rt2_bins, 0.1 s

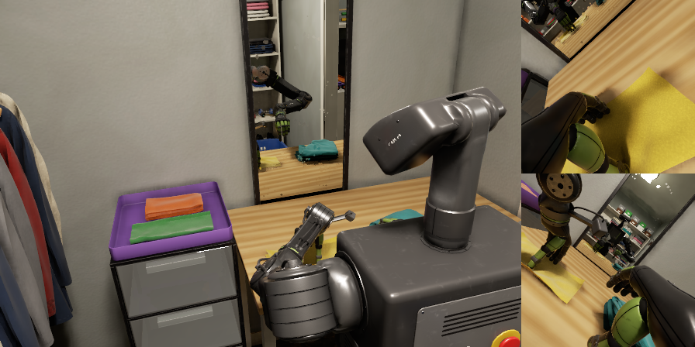R 500 -198 889, 56 11 -82, 80 16 57, 80, tips 15 -1 124, 21 94 125, 4 94 125, -13 95 122, -27 95 107. L 633 -16 815, 1 0 -100, -100 1 -1, 82, tips 15 2 125, 21 -95 126, 3 -96 126, -13 -93 122, -27 -94 107. Base. Camera -407 357 1580, 90 -19 -40, -23 -97 -6

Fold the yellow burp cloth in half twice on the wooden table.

0 128 128 128 128 128 128 43 128 128 128 128 128 128 128 128 128 128 128 128 128 128 128 128 128 128 128 128 123 69 128 128 128 128 128 128 128 128 128 128 128 128 128 128 128 128 128 128
